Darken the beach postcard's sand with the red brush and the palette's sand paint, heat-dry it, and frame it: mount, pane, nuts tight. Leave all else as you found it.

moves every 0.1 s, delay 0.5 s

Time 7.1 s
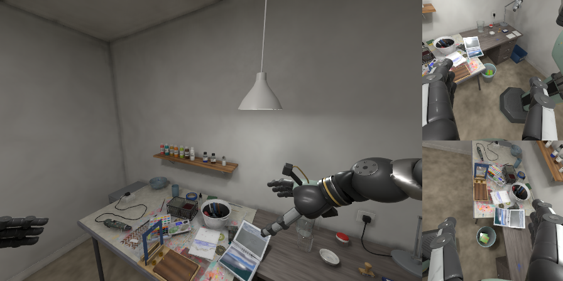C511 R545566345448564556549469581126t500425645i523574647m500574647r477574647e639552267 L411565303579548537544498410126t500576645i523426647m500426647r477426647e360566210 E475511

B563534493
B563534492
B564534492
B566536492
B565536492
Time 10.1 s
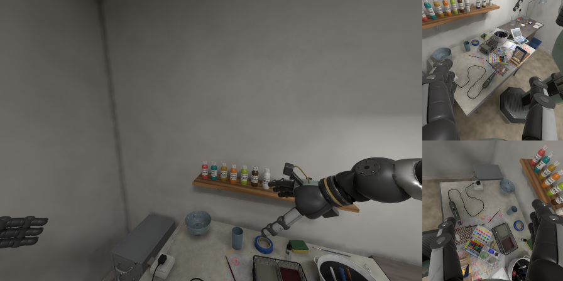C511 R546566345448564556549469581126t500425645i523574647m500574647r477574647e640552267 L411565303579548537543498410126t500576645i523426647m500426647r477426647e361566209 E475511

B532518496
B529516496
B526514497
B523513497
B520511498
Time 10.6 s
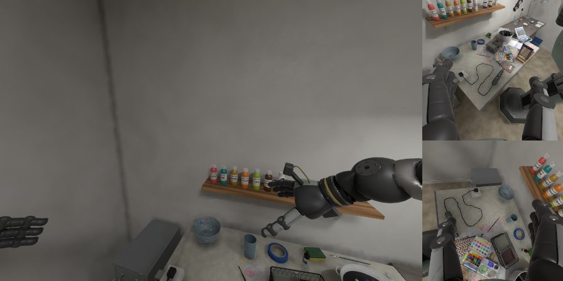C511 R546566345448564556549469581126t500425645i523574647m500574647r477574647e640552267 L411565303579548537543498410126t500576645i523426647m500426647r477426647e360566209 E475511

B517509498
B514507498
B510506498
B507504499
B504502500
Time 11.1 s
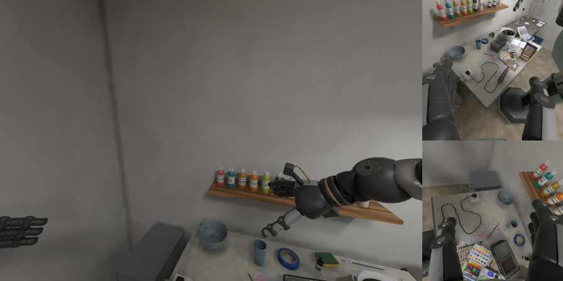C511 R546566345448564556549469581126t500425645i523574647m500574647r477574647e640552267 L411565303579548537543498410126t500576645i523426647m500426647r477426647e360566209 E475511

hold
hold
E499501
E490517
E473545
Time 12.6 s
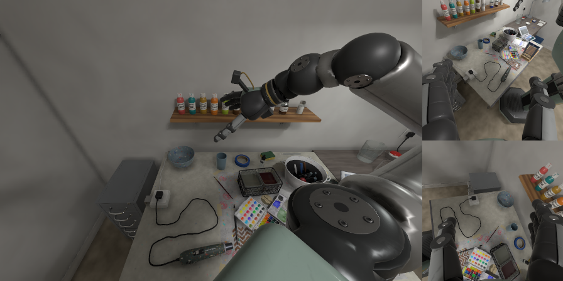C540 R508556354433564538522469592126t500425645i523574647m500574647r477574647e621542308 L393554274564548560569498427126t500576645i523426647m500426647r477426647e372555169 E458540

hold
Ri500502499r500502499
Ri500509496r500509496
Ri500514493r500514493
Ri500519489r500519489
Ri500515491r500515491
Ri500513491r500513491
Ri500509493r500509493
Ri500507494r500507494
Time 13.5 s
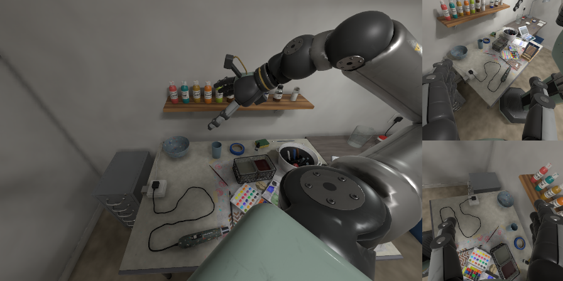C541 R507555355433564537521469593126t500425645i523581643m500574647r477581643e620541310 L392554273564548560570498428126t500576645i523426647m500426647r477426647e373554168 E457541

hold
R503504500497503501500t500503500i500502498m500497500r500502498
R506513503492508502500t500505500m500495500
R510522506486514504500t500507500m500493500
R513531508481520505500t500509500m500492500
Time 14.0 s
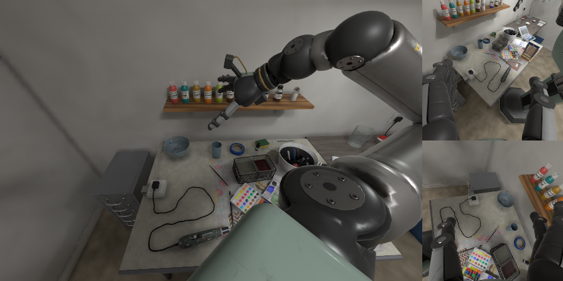C541 R507555355433564537521469593126t500424645i523600632m500574647r477600632e620541310 L392554273564548560570498428126t500576645i523426647m500426647r477426647e373554168 E457541

R515536510478523506500t500510500m500491500
R515538510477524506500t500509500m500490500
R515537511478524506500t500507499m500489499
R514537511478525506500t500506499m500489499
R513537511478525505500t500506500m500489500
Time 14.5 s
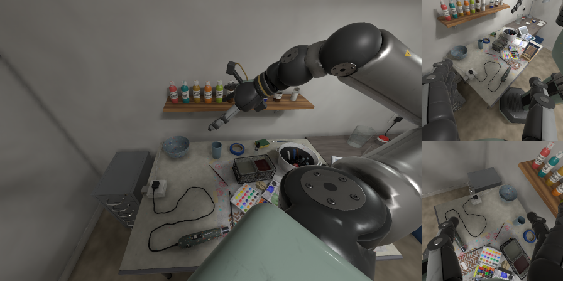C541 R510562357436567537537485592119t500431645i523602629m500567647r477602629e621541308 L392554273564548560570498428126t500576645i523426647m500426647r477426647e373554168 E457541

R511537511479525505500t500507500m500490498
R508536512480526505500t500508500m500489493
R506536512480527505500t500509500m500489489e493505518
R503536512481527505500t500509498m500490487
R500535512482527504500t500509495m500490491
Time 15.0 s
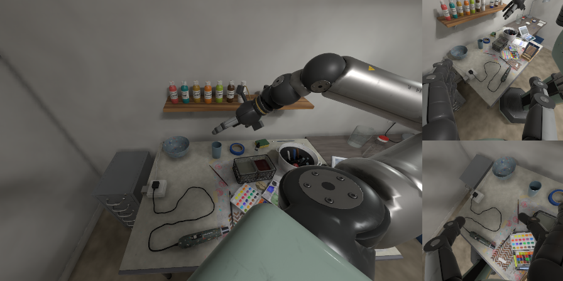C541 R517584363444576533573526563091t500442645i523602629m500551646r477602629e622541304 L392554273564548560570498428126t500576645i523426647m500426647r477426647e373554168 E457541

R498535513483528503500t500509492m500490495
R496535513484529502500t500509489m500492498
R493534513485529502500t500509488m500497500
R491534514485530501500t500509491m500497500
R490534514485530501500t500508495
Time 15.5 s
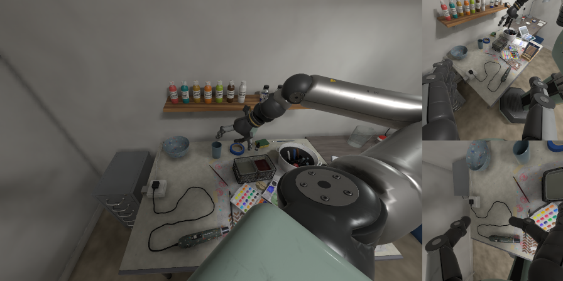C541 R520606371453584528587549502059t500455644i523602629m500531632r477602629e618542314 L392554273564548560570498428126t500576645i523426647m500426647r477426647e373554168 E457541

R489534514485530501500t500507499
R490534514486530501500t500499503
R491534514487530500500t500504501
R492534514487531500500
R493535513488531500500
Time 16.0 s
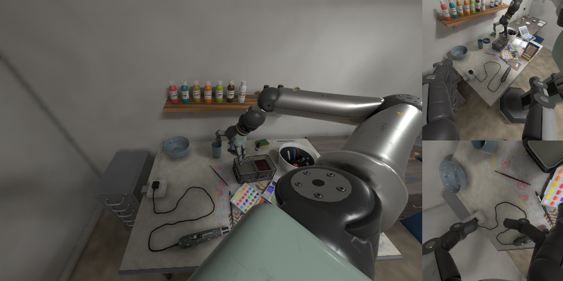C541 R517624378464590525573544448038t500468629i523602629m500524631r477602629e611547327 L392554273563548560570498428126t500576645i523426647m500426647r477426647e373554168 E457541

R494534513490531499500
R496536512490531498500
R497536512491531498500e472518515
R498537512492532498500e470518514
R499536513493532497500e469522512
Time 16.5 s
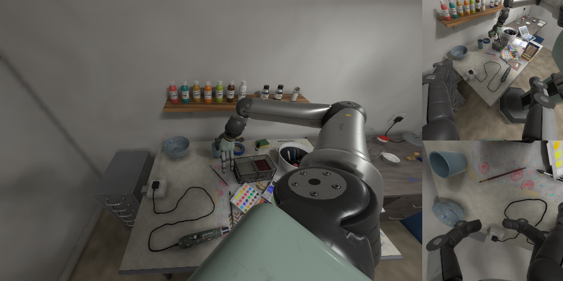C541 R511645387476596517524523406031t500474629i523602629m500523631r477602629e594561343 L392554272564548560570498428126t500576645i523426647m500426647r477426647e373554167 E457541

R501537511493532496500
R501537511493532496500
R500537512493532496500
R501534511494529496500
R500527508495523497500
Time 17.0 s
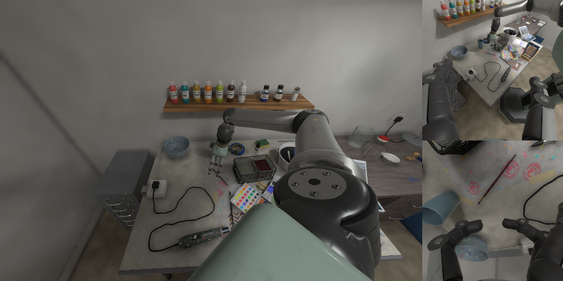C541 R510666394488599511467506406030t500475629i523602629m500523631r477602629e579572351 L392553272563548560570498428126t500576645i523426647m500426647r477426647e373554167 E457541

R501517505497515498500
R501507502499507499500
hold
hold
hold
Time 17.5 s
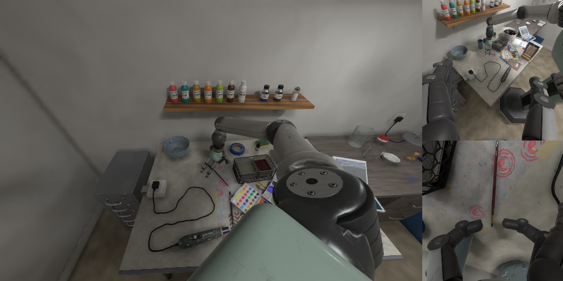C541 R510683399498600502425500434030t500475629i523602629m500523631r477602629e564582353 L392553272564548560570498428126t500576645i523426647m500426647r477426647e373554167 E457541

hold
hold
R500498499
hold
hold
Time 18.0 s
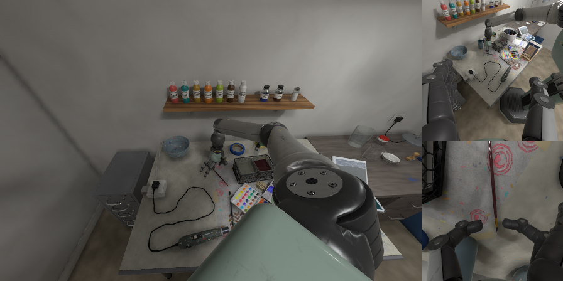C541 R510687400500600500419500442030t500475629i523602629m500523631r477602629e559585354 L392553272564548560570498428126t500576645i523426647m500426647r477426647e373554167 E457541

hold
R500505498t500501500m500499500
R499511498t500501499i500499501m500495498r500499501
R499517498t500500499i500500501m500499500r500500501
R499519499t500503500m500497500
R498520498500499500500t500502499m500497499
R498518498t500507497i500495504m500488495r500495504
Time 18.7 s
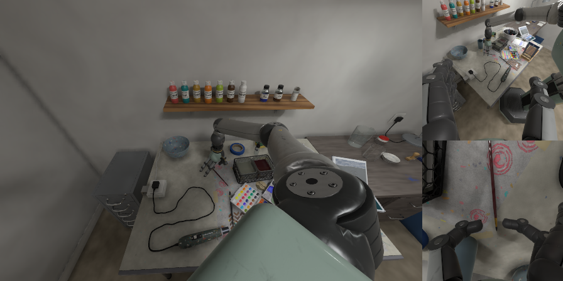C541 R510687400500600500419500442030t500475629i523602629m500523631r477602629e559586354 L392553272564548560570498428126t500576645i523426647m500426647r477426647e373554167 E457541

R499514498t500502500i500500499m500499500r500500499
R501509499501500500500t500502500i500500499m500497500r500500499
R501507499t500500502i500503498m500505503r500503498
R501507499t500500501i500501500r500501500
R500506499i500501500r500501500
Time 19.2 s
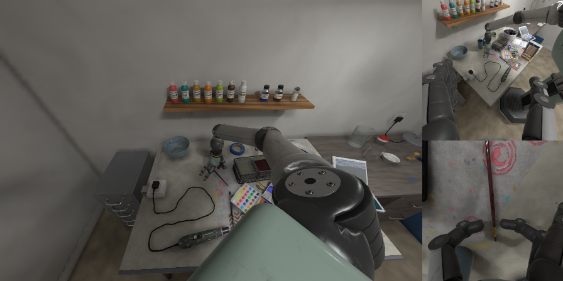C541 R509698399500600499419500441020t500478628i523601630m500516629r477601630e554590352 L392553272564548560570498428126t500576645i523426647m500426647r477426647e373554167 E457541

R500504499
hold
Rm500502501
Ri500501499
Rm500502502r500501499
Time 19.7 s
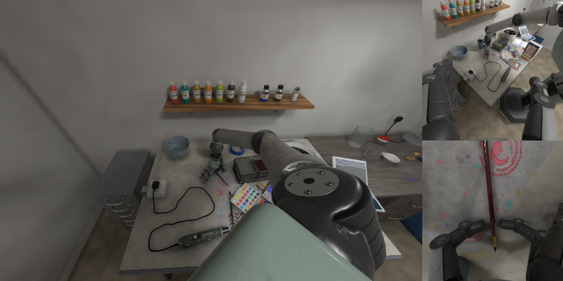C541 R509702400500600500419500441019t500480628i523603629m500517630r477603629e552593352 L392553272564548560570498428126t500576645i523426647m500426647r477426647e373554167 E457541

Rt500501501m500500501
Rt500504501m500497501
R500501499m500496501
Rt500504501
Rt500503501m500496501r500501499
Rt500503501m500496501
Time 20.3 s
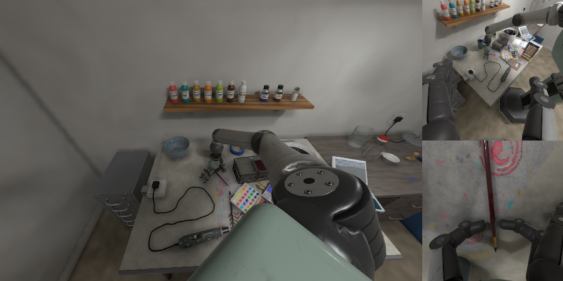C541 R509702400500600500419500441019t500480628i523602629m500517629r477602630e551593352 L392553273564548560570498428126t500576645i523426647m500426647r477426647e373554168 E457541

Rt500503501m500496501
Rt500503501i500501499m500496501
Rt500503500m500496500
Rt500504500m500498500
Rt500500499i500500499m500498499r500500499
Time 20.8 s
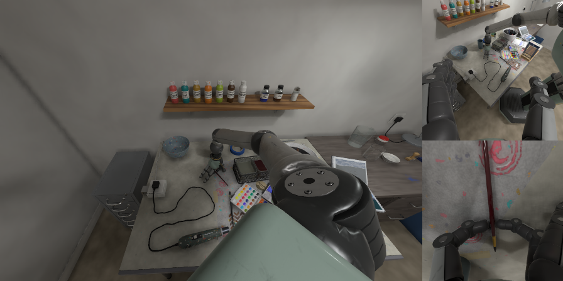C541 R509702400500600500419500441010t500485628i523602630m500512630r477602630e551593352 L392553272564548560570498428126t500576645i523426647m500426647r477426647e373554168 E457541

Rt500501499i500497502m500496498r500497502
Ri500495505r500495504
Rt500502499i500494505m500495498r500494505
Rt500503499i500494505r500494505
Ri500493505
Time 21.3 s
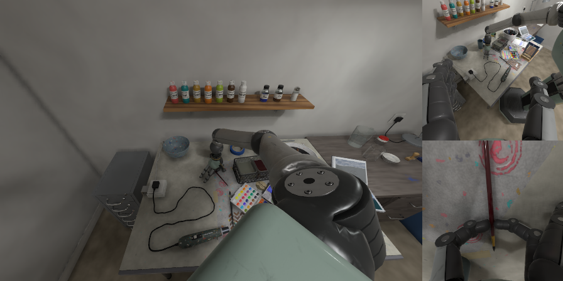C541 R509702400500600500419500441004t500488629i523601630m500509630r477601631e551593352 L392553272564548560570498428126t500576645i523426647m500426647r477426647e373554168 E457541

Rr500494504
Ri500494505r500494504
Ri500494505
Rr500494505
R503500499i500496503
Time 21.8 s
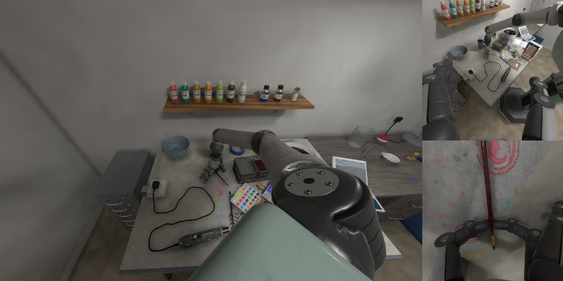C541 R508702400498600499420498441003t500487628i523598633m500508630r477597634e552593352 L392553272564548560570498428126t500576645i523426647m500426647r477426647e373554168 E457541

R503498499r500494504
R503495500t500503498i500498501r500498501
R502492500t500504498i500499501m500495497r500498501
R501490500i500499500m500494497r500495503
R500486499t500505498i500500499m500493497r500493504
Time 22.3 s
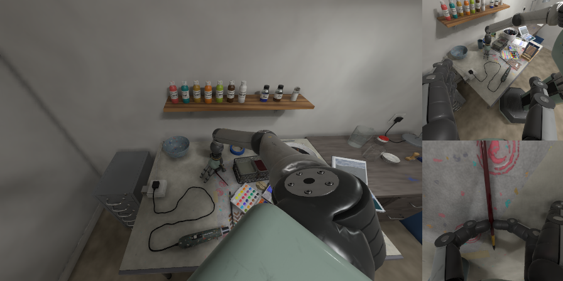C541 R509701400498600499419498441003t500488628i523596635m500508630r477596635e552592352 L392553272564548560570498428126t500576645i523426647m500426647r477426647e374554168 E457541

R501480498i500499501m500492496r500493504
R501475499t500506497i500493504m500491495r500493504
R501477499i500493504r500493504
R500482499i500498502r500494503
R500490499r500495503
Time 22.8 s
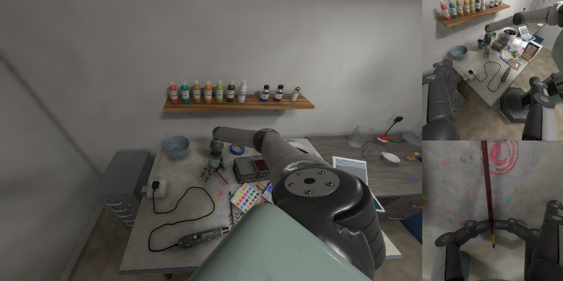C541 R509698400500600500419500441002t500488628i523592638m500508630r477591638e553591352 L392553272564548560570498428126t500576645i523426647m500426647r477426647e373554167 E457541

hold
hold
hold
hold
R500490496t500507496m500489493
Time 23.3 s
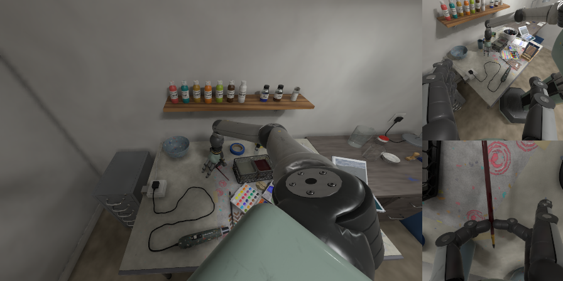C541 R509687400500600500419500441002t500488629i523585642m500508630r477580644e558586353 L392553272564548560570498428126t500576645i523426647m500426647r477426647e373554167 E457541

R499480492i500501499m500488493
R495473490500504501500t500508496
R490472488499508503500
R483476488499516506500
R477483488499524508500e505497500
R472486488499528509500
R470487488499530510500
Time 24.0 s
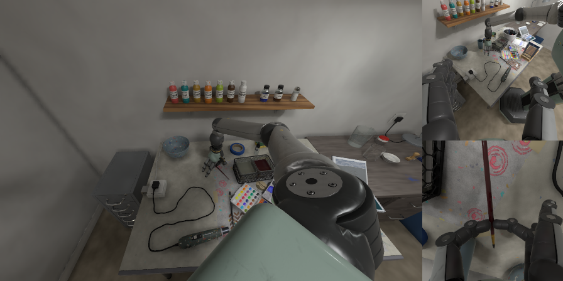C541 R508682397500600500419500441002t500488629i523586642m500508630r477579645e562583353 L392553272564548560570498428126t500576645i523426647m500426647r477426647e373554167 E457541

R472488487498530510500
R472487486498530510500
R472488486497530511500
R471489485496530511500
R471489484496529511500
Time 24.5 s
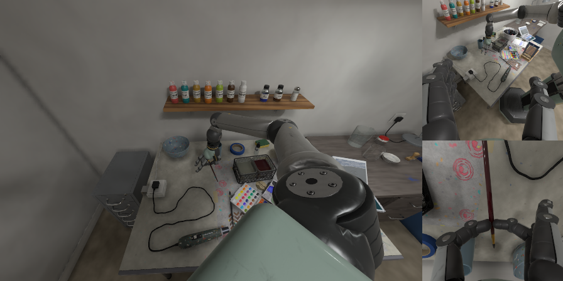C541 R496671392487599502404488477002t500489629i523584643m500508631r477579645e566582353 L392553272564548560570498428126t500576645i523426647m500426647r477426647e373554167 E457541

R471490483495529512500
R473491482493529512500
R473491480492528512500
R472492479492527513500
R473493478491527514500
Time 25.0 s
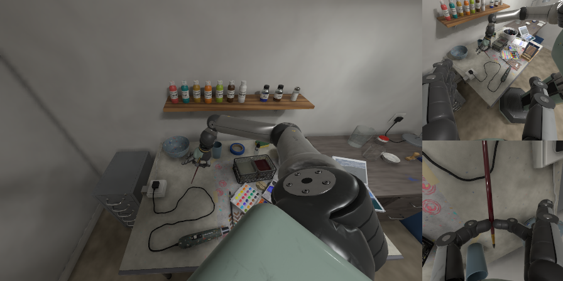C541 R480665384471595508410470533002t500489629i523584643m500508631r477579645e568585351 L392553272564548560570498428126t500576645i523426647m500426647r477426647e373554167 E457541

R474493477490526514500e499511495
R473493476489526515500
R473494476489526515500
R474495475489526515500
R474494475489526515500
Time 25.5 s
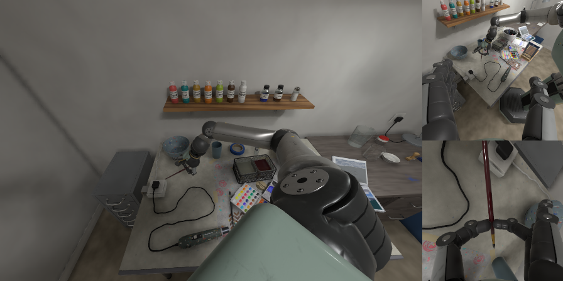C541 R464661374457589515448462576002t500489629i523584643m500508631r477579645e568592348 L392553272564548560570498428126t500576645i523426647m500426647r477426647e373554167 E457541

R475494476490525515500
R479495480491522513500
R485496486494516509500
R492497491497509505500
hold
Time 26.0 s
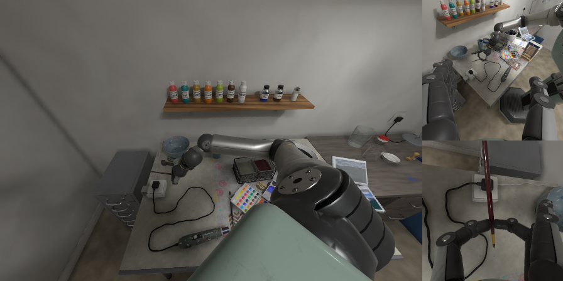C541 R449658362443579523501473596002t500489629i523584643m500508631r477579645e566601344 L392553272564548560570498428126t500576645i523426647m500426647r477426647e373554167 E457541

hold
R501500500
hold
B498495493
B493485482
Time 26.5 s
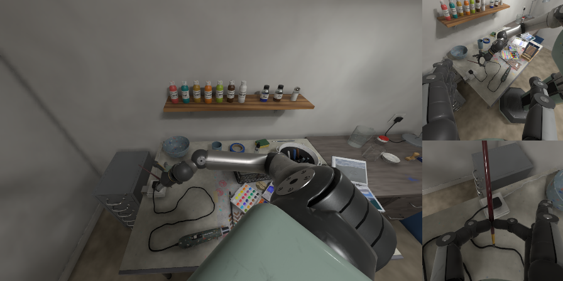C541 R440656354439572532534487593002t500489629i523584643m500508631r477579645e563609339 L392553272564548560570498428126t500576645i523426647m500426647r477426647e374554168 E457541

B487474469
B482464457
B477456446
B474451439
B471446433
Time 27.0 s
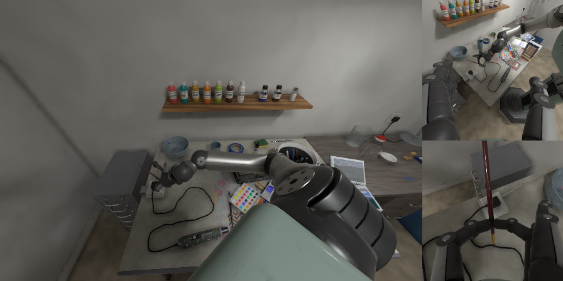C541 R441656355439573532533487593002t500489629i523584643m500508631r477579645e565609340 L393554273564547561570498428126t500576645i523426647m500426647r477426647e376554169 E457541

B470444431
B469443429
B470445430
B472449435
R499499498500500500500 B474452440
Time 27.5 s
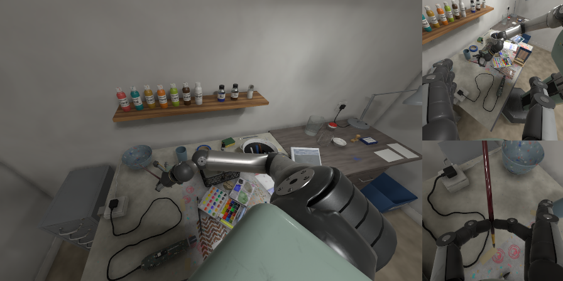C541 R441656354439572532534487593002t500489629i523584643m500508631r477579645e564609339 L393553272564548560569498428126t500576645i523426647m500426647r477426647e374554167 E457541

B479461452
B485469462
B490479473
B495489486
hold
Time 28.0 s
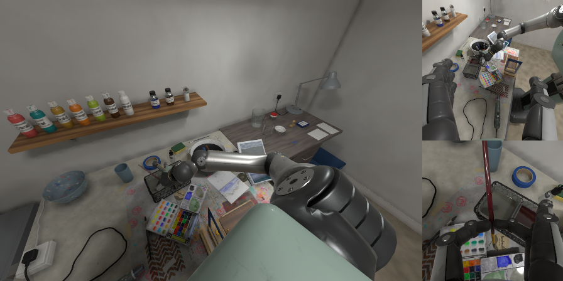C541 R440656354438572531533488593002t500489629i523584643m500508631r477579645e562609338 L392553272564548560569498428126t500576645i523426647m500426647r477426647e373554166 E457541

hold
hold
hold
hold
hold
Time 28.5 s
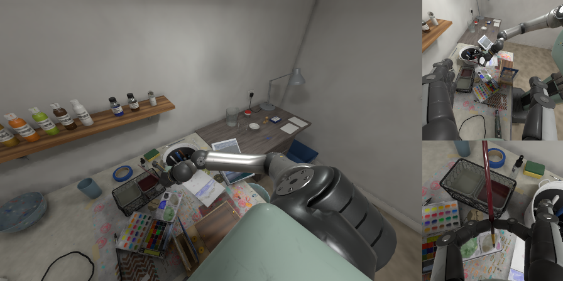C541 R439656354438572531533488593002t500489629i523584643m500508631r477579645e562609339 L392553272563548560570498428126t500576645i523426647m500426647r477426647e372554167 E457541

hold
hold
Rm500487491
hold
E510504
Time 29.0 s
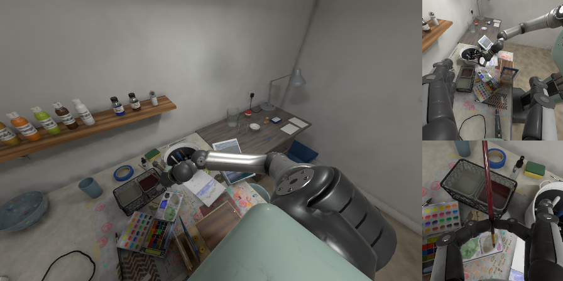C541 R440656354439572532533487593002t500489629i523584643m500508631r477579645e563609339 L392553272564548560570498428126t500576645i523426647m500426647r477426647e373554167 E457541

E533513
E559523
E572529
E562525
hold
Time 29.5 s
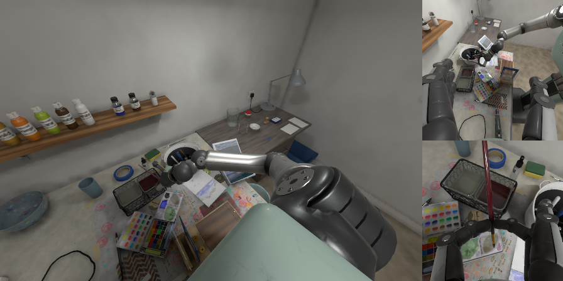C541 R441656355439572532534487593002t500489629i523584643m500508631r477579645e564609339 L393553273564548560569498428126t500576645i523426647m500426647r477426647e373554169 E457541

hold
hold
hold
hold
hold
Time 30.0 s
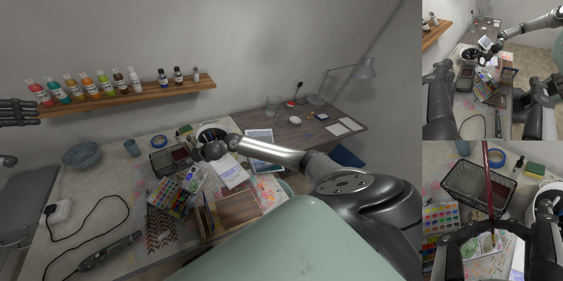C548 R481654369451572549560487579002t500489629i523584643m500508631r477579645e593606317 L410551305579548538544498410126t500576645i523426647m500426647r477426647e361552211 E475548

hold
R501506498
R501513497
R501519496
R501522496
R501525495
R500525496
R500525496501499501500
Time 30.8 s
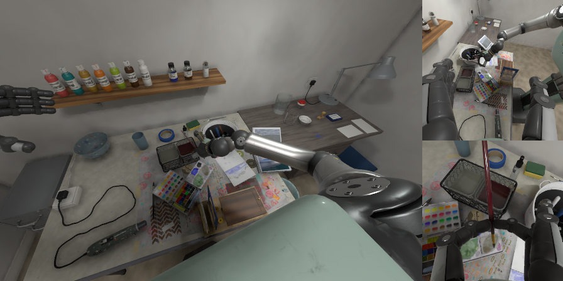C549 R484656369452572550562487578002t500489629i523584643m500508631r477579645e595607314 L412551307580548537543498410126t500576645i523426647m500426647r477426647e360552214 E476549

R501524496e498505496
R501521496
R501516498500500500500
R501512498
R501509499
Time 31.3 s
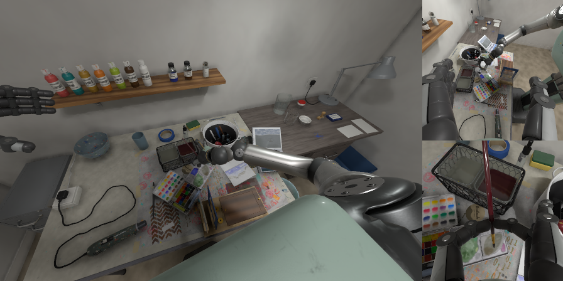C549 R483669367452572550561487578002t500489629i523584643m500508631r477579645e595611310 L412551307580548537543498410126t500576645i523426647m500426647r477426647e360552214 E476549

R500506499
R500504499
hold
hold
hold
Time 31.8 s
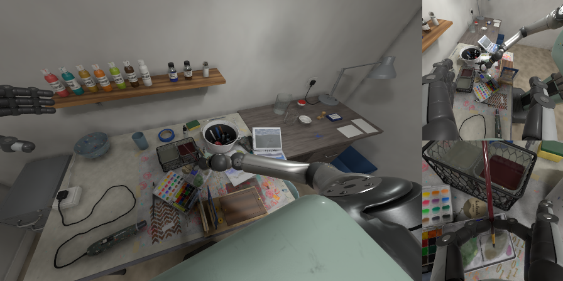C549 R484678366451572550561487578002t500489629i523584643m500508631r477579645e594613308 L412551307580548537543498410126t500576645i523426647m500426647r477426647e360552214 E476549

hold
hold
R502499499
hold
hold
R501499500
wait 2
